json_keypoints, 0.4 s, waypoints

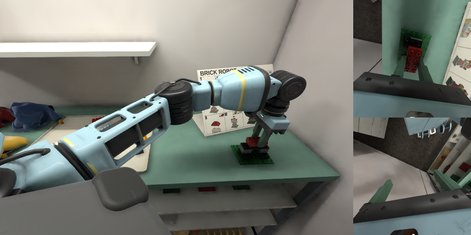R 270 -310 326, 0 0 -100, 0 100 0, 110. L 657 139 79, -1 0 -100, 63 78 0, 31. Base. Head 48 34. Camera 194 66 423, 55 62 -56, 75 -66 0
{"right": {"points": [270.3, -309.9, 445.9, 270.3, -375.1, 326.0, 270.3, -245.1, 325.8]}, "left": {"points": [658.0, 138.3, 199.2, 673.2, 158.5, 79.2, 641.3, 119.2, 79.2]}, "base": [0.0, 0.0, 0.000], "head": [0.845, 0.594]}

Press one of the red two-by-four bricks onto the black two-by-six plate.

{"right": {"points": [270.2, -310.1, 446.0, 270.2, -375.3, 326.0, 270.2, -245.3, 325.9]}, "left": {"points": [658.1, 138.5, 194.6, 663.7, 147.0, 74.6, 650.8, 131.1, 74.6]}, "base": [0.1, -0.2, 0.000]}
